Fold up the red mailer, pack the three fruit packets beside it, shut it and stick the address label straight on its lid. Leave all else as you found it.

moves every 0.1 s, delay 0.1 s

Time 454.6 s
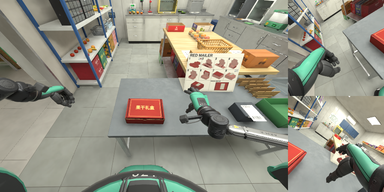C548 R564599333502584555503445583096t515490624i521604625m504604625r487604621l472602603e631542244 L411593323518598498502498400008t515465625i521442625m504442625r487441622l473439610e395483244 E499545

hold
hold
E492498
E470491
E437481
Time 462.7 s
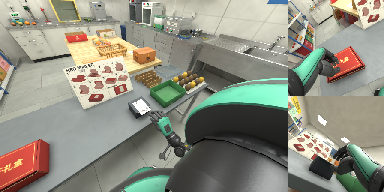C545 R520622330446537575478407530023t515528625i521565626m504566625r487566621l473569609e599561305 L373594252515598509559498419008t515465625i521442625m504442625r487441622l473439610e406484178 E464542

hold
R495501508
R490502516e493503506
R487503519
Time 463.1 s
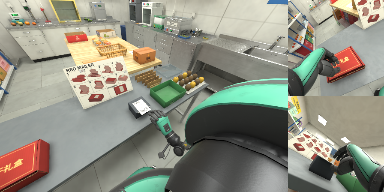C545 R519623332446537575478407530023t515528625i521566625m504566625r487566621l473569609e599561306 L373594252515598509559498419008t515465625i521442625m504442625r487441622l473439610e406484178 E464542

R487503518
R488503517
R489502516
R493502510
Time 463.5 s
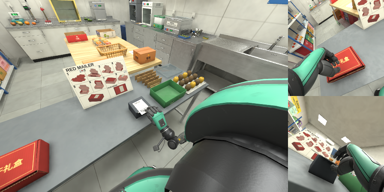C545 R513624340446537575478407530023t515528625i521566625m504566625r487566621l473569609e596563308 L373594252515598509559498419008t515465625i521442625m504442625r487441622l473439610e406484178 E464542

hold
hold
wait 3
R501499499
hold
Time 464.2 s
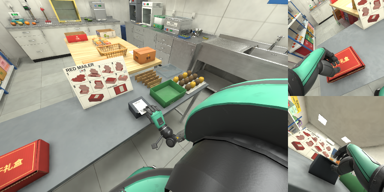C545 R512624342446537575478407530023t515528625i521566625m504566625r487566621l473569609e595563308 L373594252515598509559498419008t515465625i521442625m504442625r487441622l473439610e406484178 E464542

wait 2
Rt500506500i500495500m500495500r500496500l500495500
hold
Rt500506500i500495500m500495500r500496500l500495500
Rt500505500i500495500m500495500r500496500l500495500
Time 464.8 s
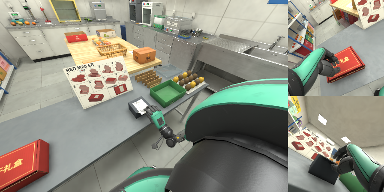C545 R512624341446537575478407530016t515532625i521563625m504563625r487563621l473565609e595563308 L373594252515598509559498419008t515465625i521442625m504442625r487441622l473439610e406484178 E464542

Rt500505500i500495500m500495500r500496500l500495500
Rt500505500i500494500m500495500r500495500l500495500
Rt500505500i500494500m500495500r500495500l500495500
Rt500505500i500494500m500495500r500495500l500495500
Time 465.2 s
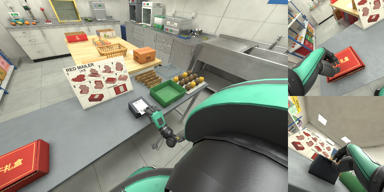C545 R512624341446537575478407530004t515538625i521557626m504557625r487559621l473559609e595563308 L373594252515598509559498419008t515465625i521442625m504442625r487441622l473439610e406484178 E464542

Rt500502500i500497500m500499500r500494500l500495500
Rt501509497i499496498m501499499r500494500l500495500
Rt502517493i499493496m501497498
Rt502521490i499490495m501495497r501497499
